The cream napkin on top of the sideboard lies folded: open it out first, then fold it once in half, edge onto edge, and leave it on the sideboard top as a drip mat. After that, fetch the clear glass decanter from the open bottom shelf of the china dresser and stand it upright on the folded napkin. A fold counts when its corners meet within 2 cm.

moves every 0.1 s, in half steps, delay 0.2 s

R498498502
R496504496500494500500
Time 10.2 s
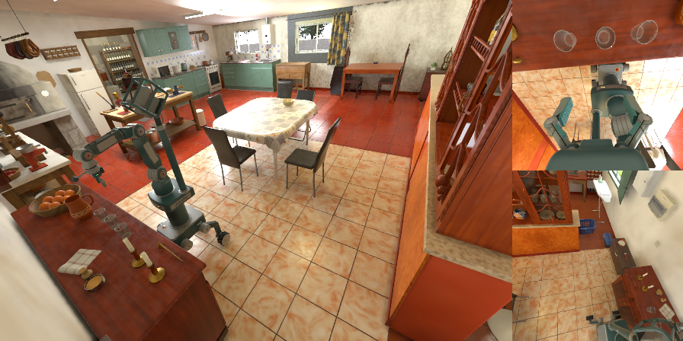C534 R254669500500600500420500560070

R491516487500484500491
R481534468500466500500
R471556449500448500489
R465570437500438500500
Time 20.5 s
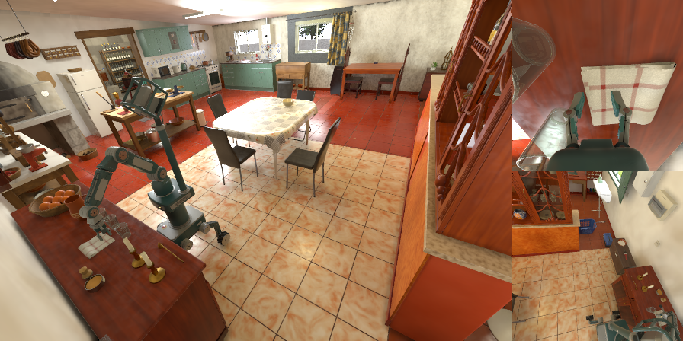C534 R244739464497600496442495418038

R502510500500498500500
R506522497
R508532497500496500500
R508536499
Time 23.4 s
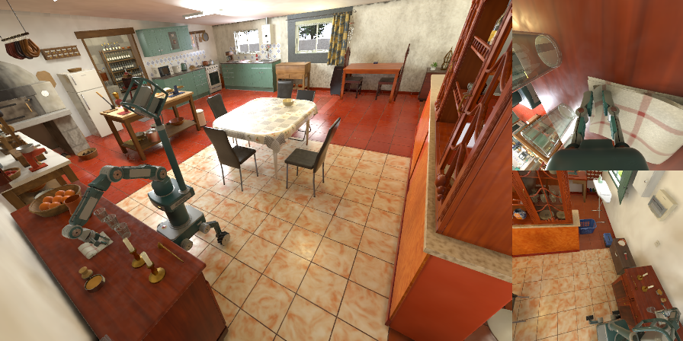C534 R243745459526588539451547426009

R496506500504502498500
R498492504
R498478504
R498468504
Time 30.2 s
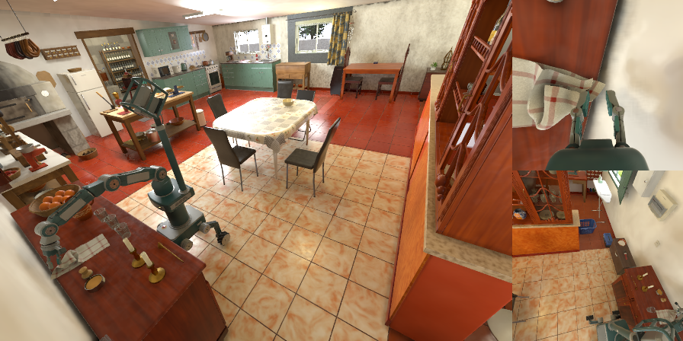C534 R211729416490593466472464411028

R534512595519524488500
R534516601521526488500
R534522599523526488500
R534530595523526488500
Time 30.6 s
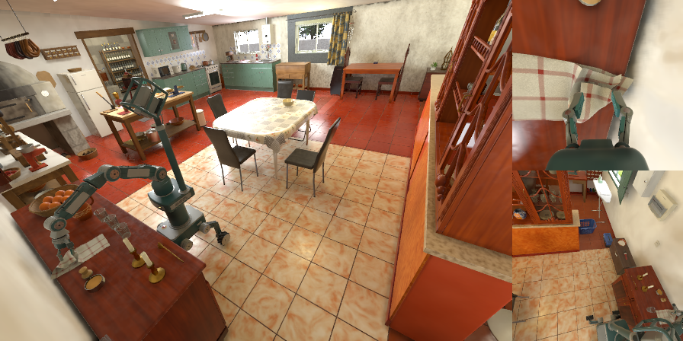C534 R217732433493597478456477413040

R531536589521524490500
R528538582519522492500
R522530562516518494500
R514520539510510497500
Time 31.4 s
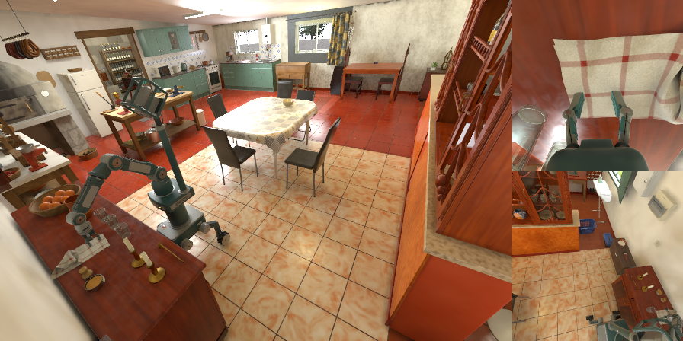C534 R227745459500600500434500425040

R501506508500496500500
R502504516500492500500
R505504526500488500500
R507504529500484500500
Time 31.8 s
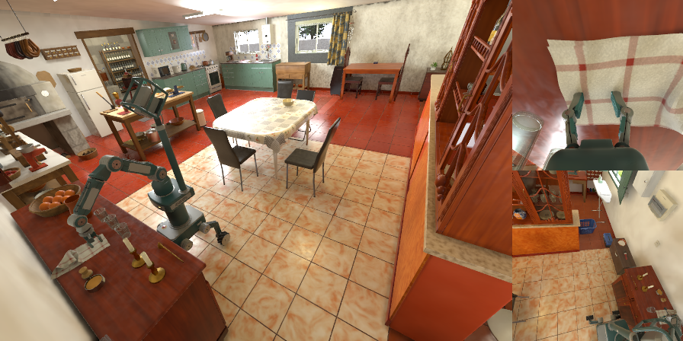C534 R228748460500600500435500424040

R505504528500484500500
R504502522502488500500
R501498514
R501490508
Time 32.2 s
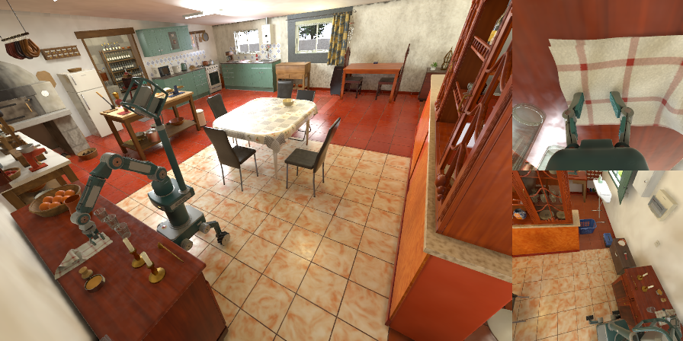C534 R229748464500600499443500418040

R500484504500500500500
R500480500
R498480496500510500500
R493478491500524500500
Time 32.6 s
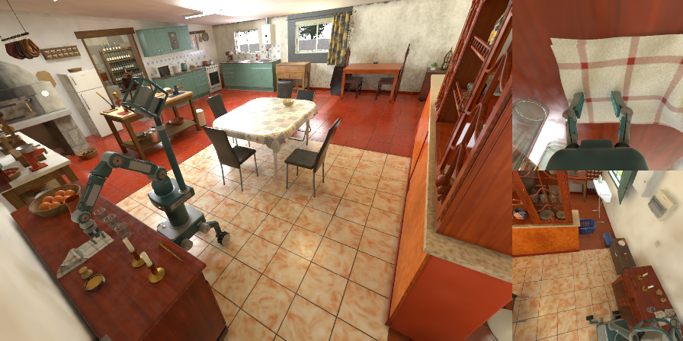C534 R229746466500600500444500417040

R488470481500542500500
R483462470500558502500
R480464460500568502500
R477472454500574502497
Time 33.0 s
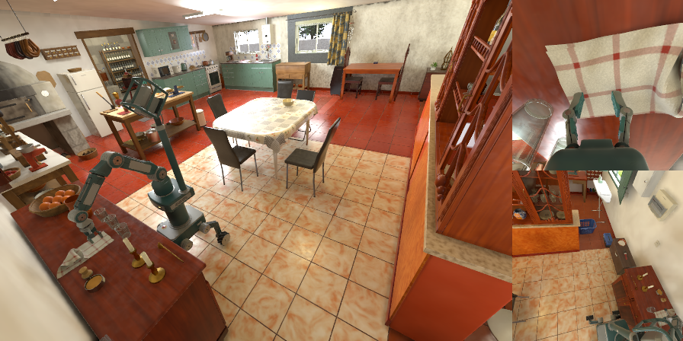C534 R227741462500600500427500432040

R475482450500574502500
R474490446498574502500
R474494444498574504500
R474494444498574504500
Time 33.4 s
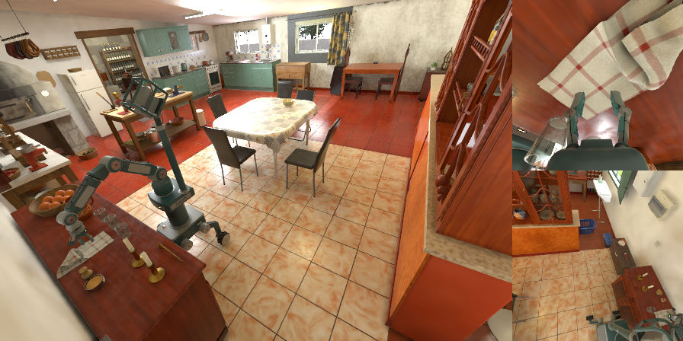C534 R222736451499600502402499480037

R474494446498572502500
R475494450498566502500
R480494464498550502500
R488496479498532502500
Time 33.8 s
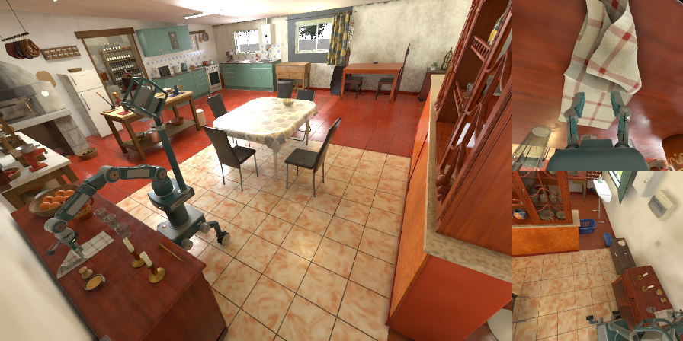C534 R217735440497600502404497528037

R495496492498516502500
hold
R500496502
hold
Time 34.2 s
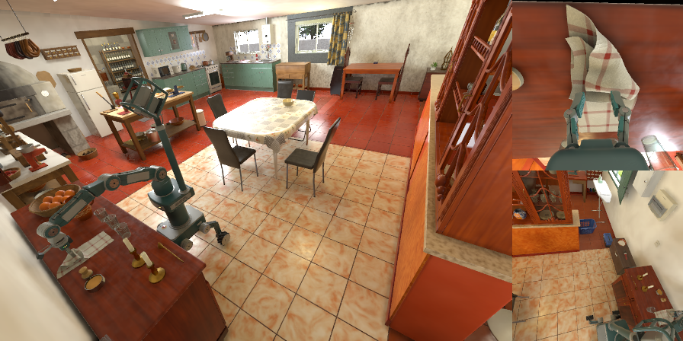C534 R214735434496600503415495553037

R500498502
R500506502
R502520500500502500500
R502534498500506500500
R504544496500508500500
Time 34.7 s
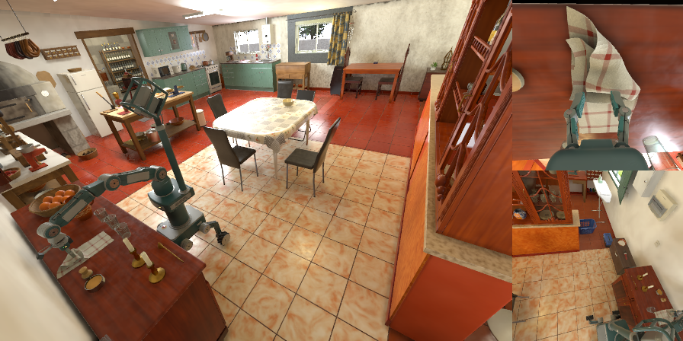C534 R214737434496600502415495553037

R504540498
R502530500498502500500
R500518502
R500510502
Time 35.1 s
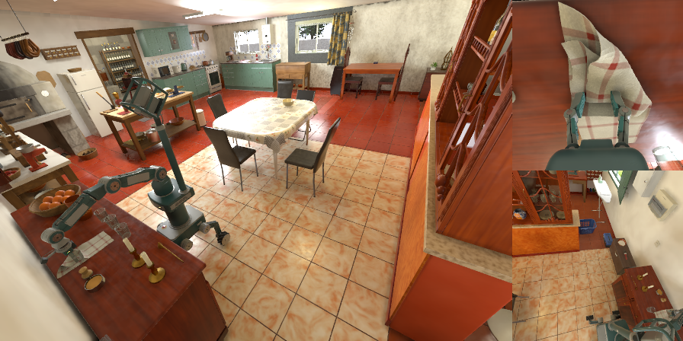C534 R215746433496600503417495556037

R500504504
hold
hold
hold
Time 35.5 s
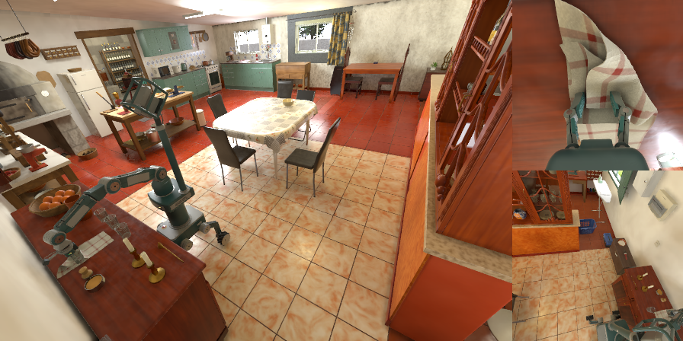C534 R215747433496600502418496557037

R497500506502500500490
R493498507502500500490
R491498509502500500490
R491498509500500498490
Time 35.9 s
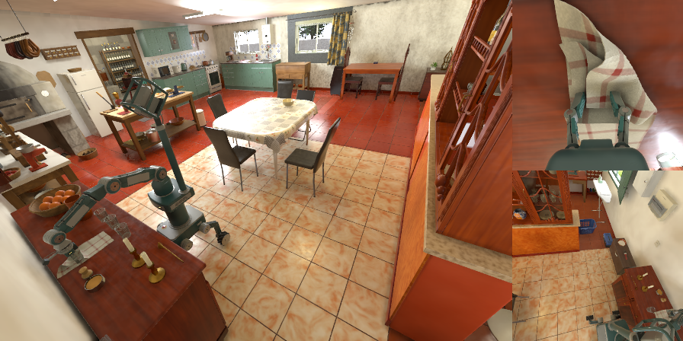C534 R214747433497600502418496557033

R493496509491500487490
R493494509483500476500
R493494509479500470500
R495494507479500468497
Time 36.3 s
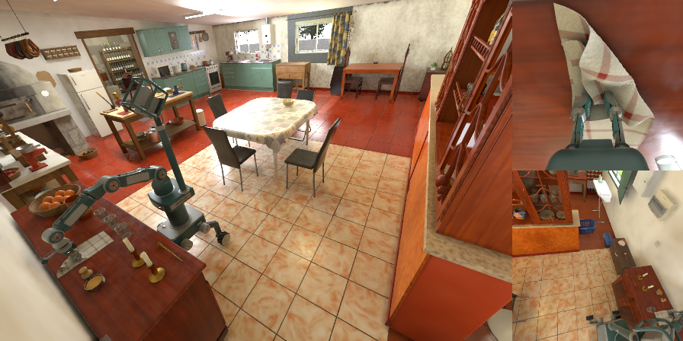C534 R213747434506600496418507557018

R495494507478500466500
R493496507478500466495
R493496507481500470500
R493498507483500474495
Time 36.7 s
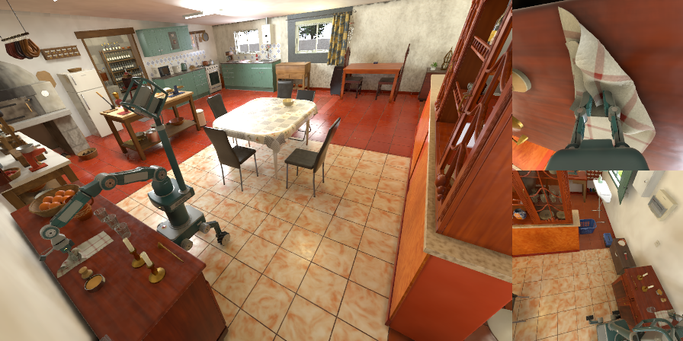C534 R212746435526595482422532554013

R491500509486500479495
R489502511488500485500
R493502509
hold
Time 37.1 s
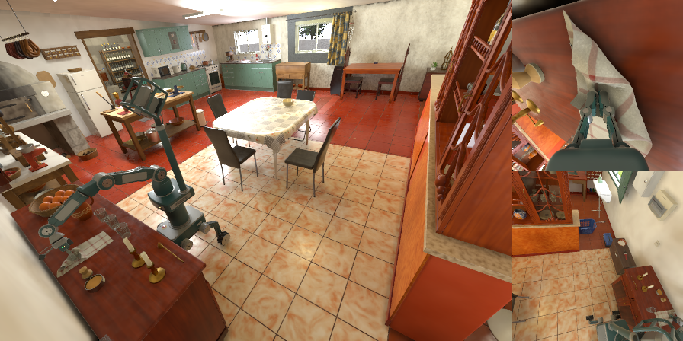C534 R210746436541586471429551549003

R498496504500500498500
R496490502
R494478503
R494468503500500502495
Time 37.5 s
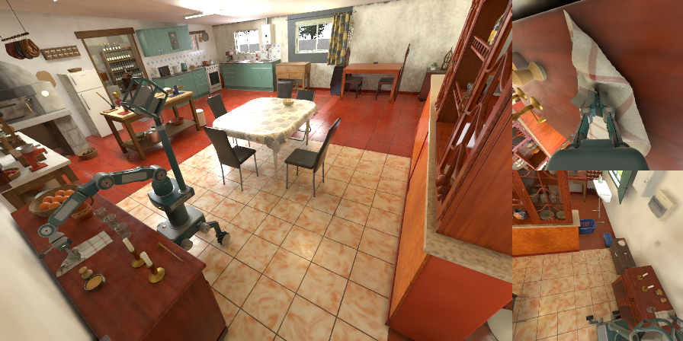C534 R209746437544585469431553548002

R496470502
R498480502
R498488502
hold
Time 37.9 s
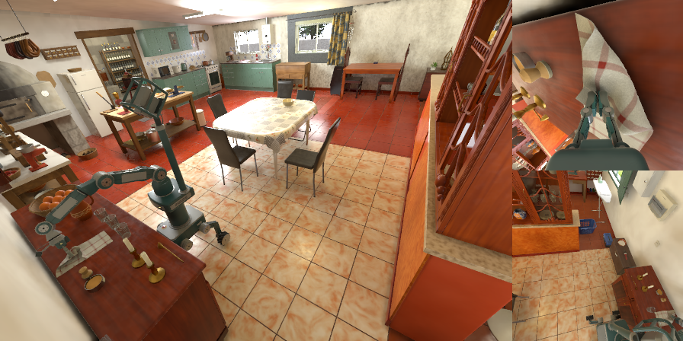C534 R208741436543585470430553548002

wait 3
R500496502
hold
hold
R496492502498492504500
R490484501497484512500
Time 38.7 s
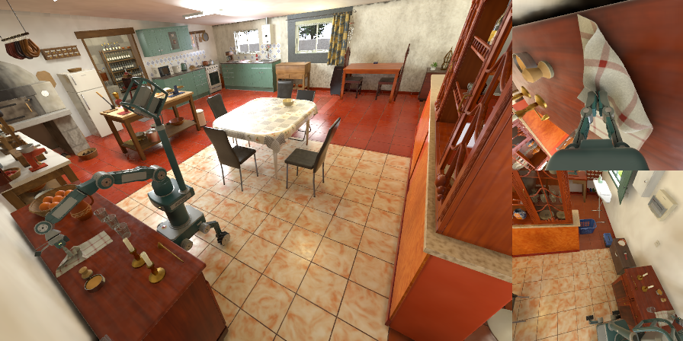C534 R208740436543585470430553549002

R484474500494472523500
R478466498493462533500
R472466499494454539500
R470470499494452541500
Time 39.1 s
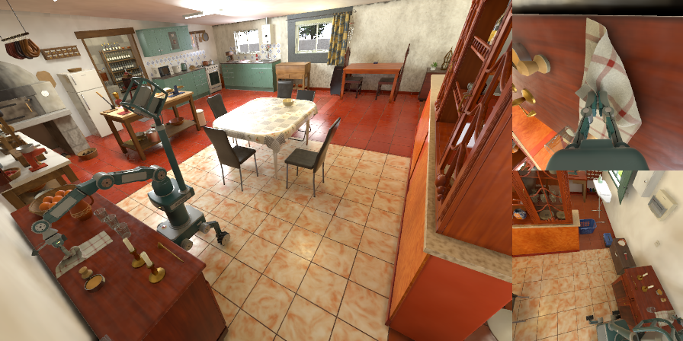C534 R205736436535590475415542531002

R472480497496450543500
R472486497496450545500
R470492497496450545500
R468494497498450542500
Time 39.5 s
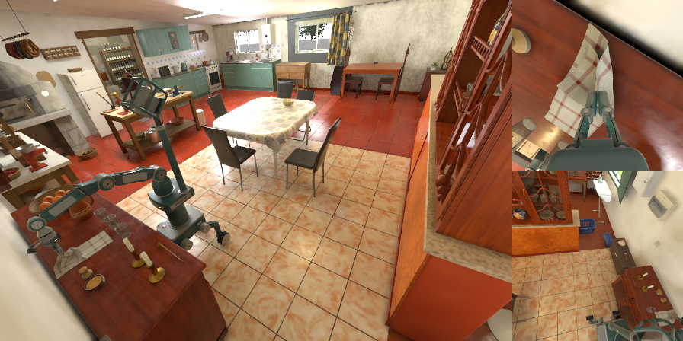C534 R199732435517597481401517500002

R469504495500450540500
R467512495502448538500
R467518495502448536500
R468524497501450532500
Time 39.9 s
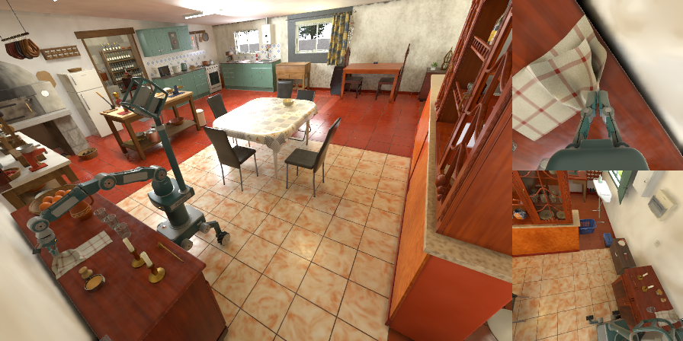C534 R191733434491598482411484458002

R472528499497456526500
R476532500492464521500
R484524502491474515500
R492514503493484509500
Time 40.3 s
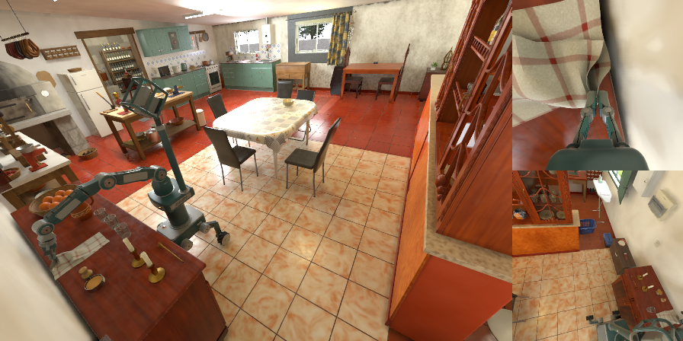C534 R185740433478595476434467432001

R496504504
hold
hold
hold
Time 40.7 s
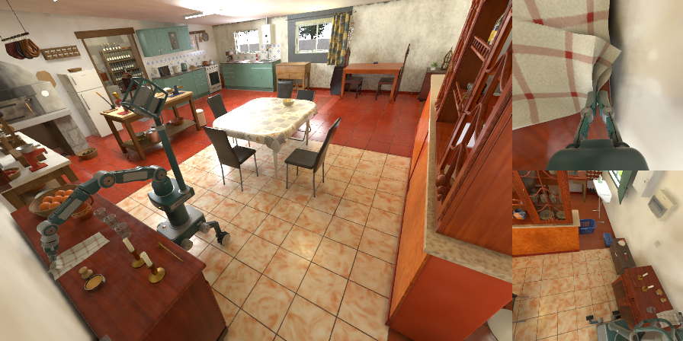C534 R184742433476593471441463429001

hold
R500504502
R500512504
R501516506
R501514506500500500510
R500508504500500500506
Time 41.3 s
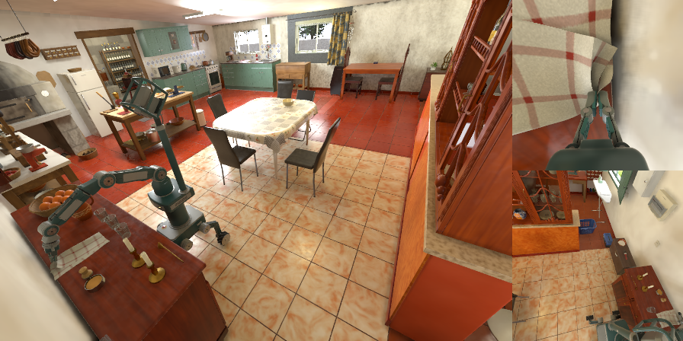C534 R184745433476593471441463429001

R500500504500500500513
R503496506
R503494506500500500514
hold
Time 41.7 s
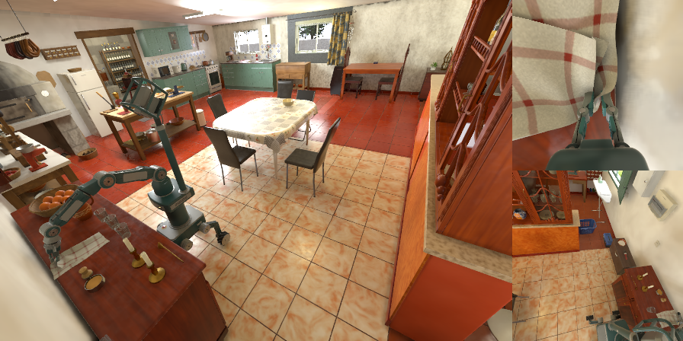C534 R184746433476593471440463429017

R500498504
R498492500
R496482498
R496462498
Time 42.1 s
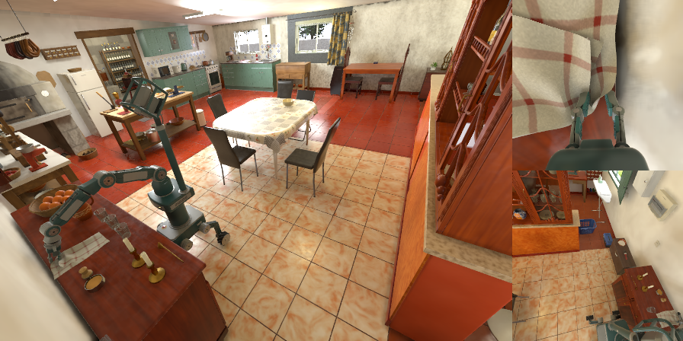C534 R184745434476593472441463429023

R498446502
R503446506
R507456509500500500506
R516474515502498498500
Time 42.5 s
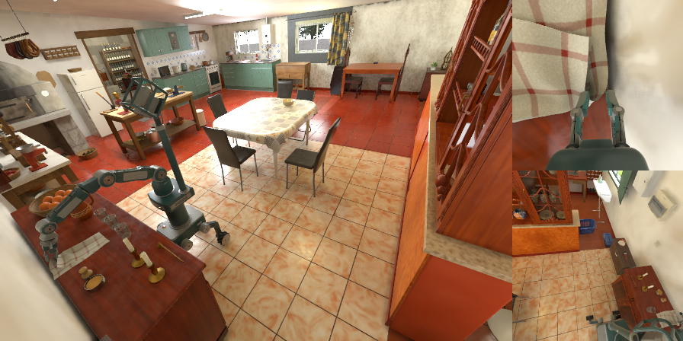C534 R184736433476593472441463429024

R528488521506498495520
R550498537513498491500
R571500549519498486517
R580510556522496484500
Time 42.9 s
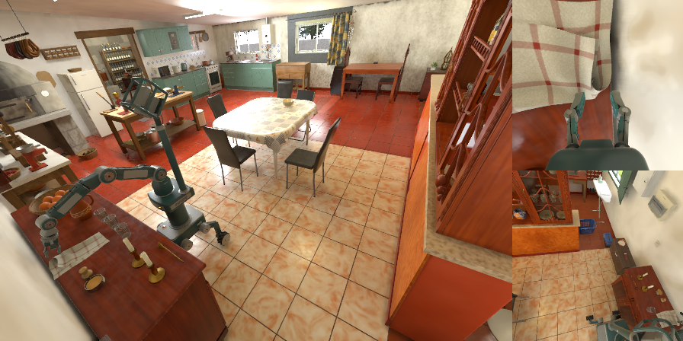C534 R191734438480595476440469426045

R580522558524496481500
R578534556524496481500
R571538549520496484500
R554532537517498486500
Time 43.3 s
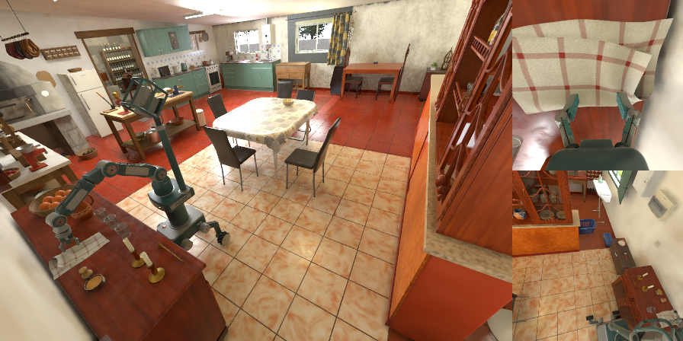C534 R208738449493599492440489421053

R533522525511500491500
R516522515
R505524508502498498500
R500522502
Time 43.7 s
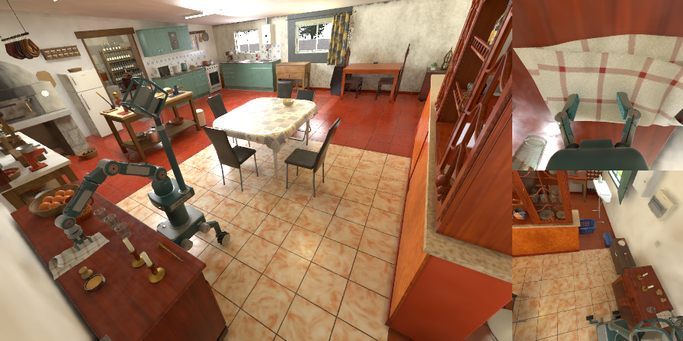C534 R217745454499600500440499420054

R500516502
R506508501
R514502503500496500500
R524502504500494500500
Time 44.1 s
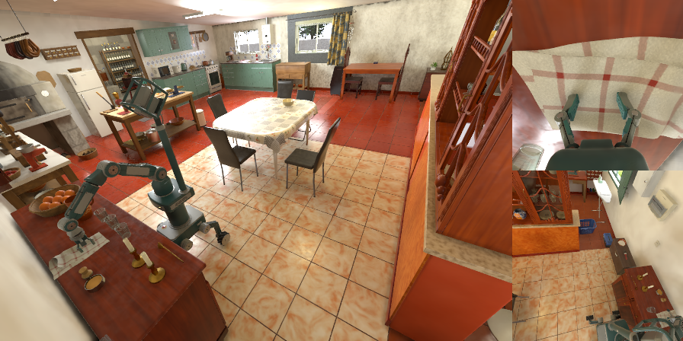C534 R217749454500600500441500420054

R531502505500492500500
R529502505500492500500
R521500504500494500500
R511496505
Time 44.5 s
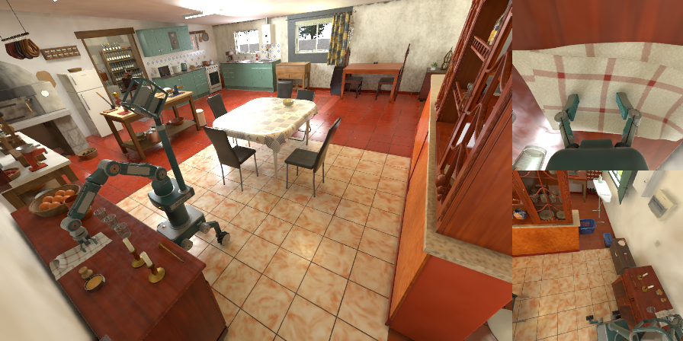C534 R222749454500600500445500417054

R504488504
R500482502
R500480502500500500496
R509484507
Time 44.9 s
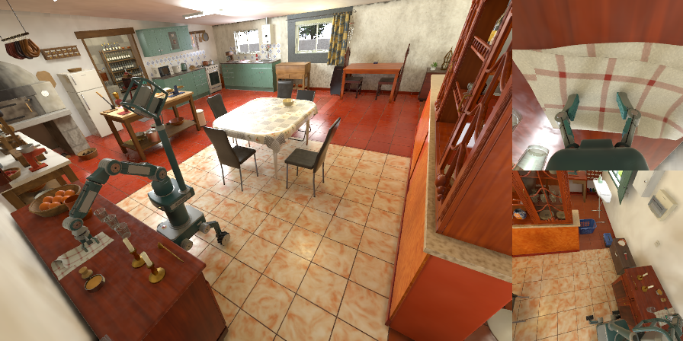C534 R224748455500600500446500416053

R521486510498502500489
R540482516498504500500
R556476520498506500494
R565476524496506502500
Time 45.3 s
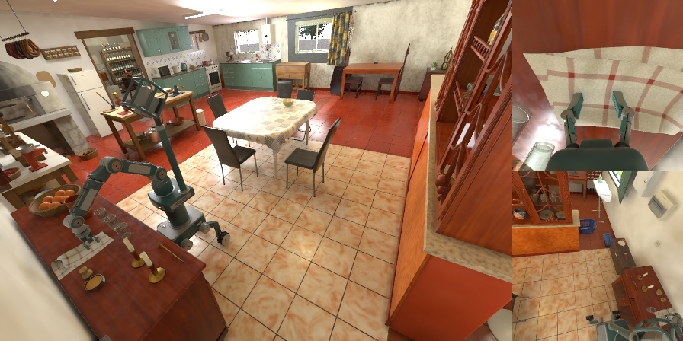C534 R229744456500600499445499417040

R561476524496506502500
R546480519498506500500
R527486513
R513494507
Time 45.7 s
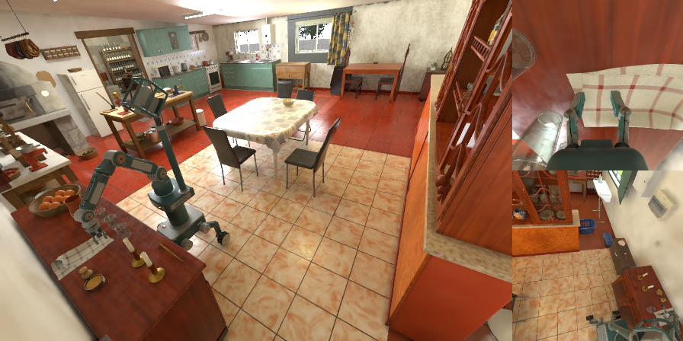C534 R241740460498600497441496420037

R504496504
hold
hold
R496510504500502500500
R492524505500504500500
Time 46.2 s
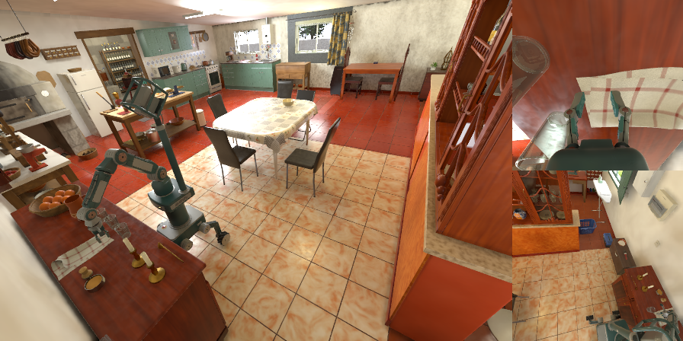C534 R243739461498600497440497420037

R490534505500506500500
R492534505
R496526504
R498514502
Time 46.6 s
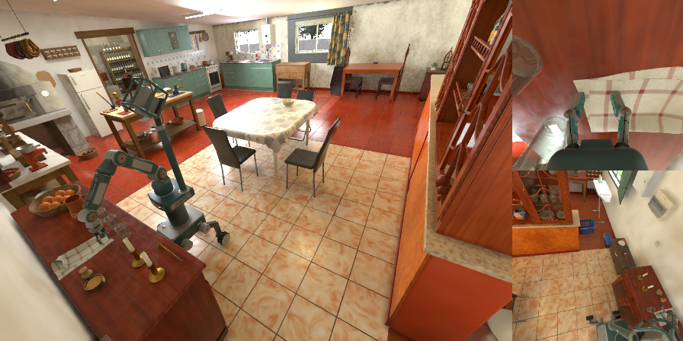C534 R242745461498600498438497422037

hold
R500508502500502500497
hold
R500508502498500500490
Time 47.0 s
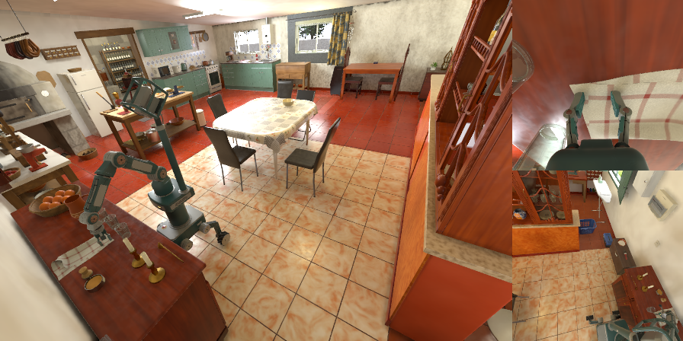C534 R241747461498600498438497422038

hold
R498508502498500502506
hold
hold
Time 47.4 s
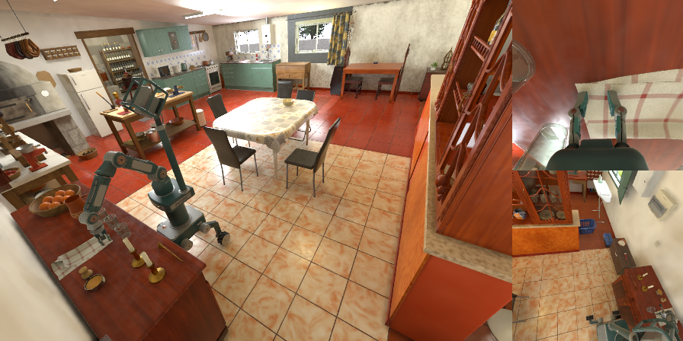C534 R242747461499600498438498422028

hold
hold
hold
hold
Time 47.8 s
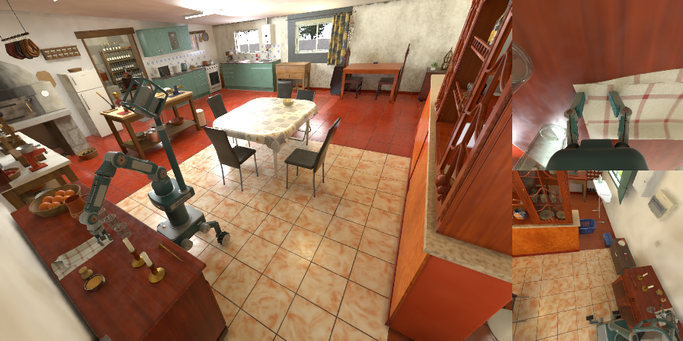C534 R241748461498600498437497422037

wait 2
R498502502498500500490
R496498498498500500490
R494498497500500500490
R494498497502500498490
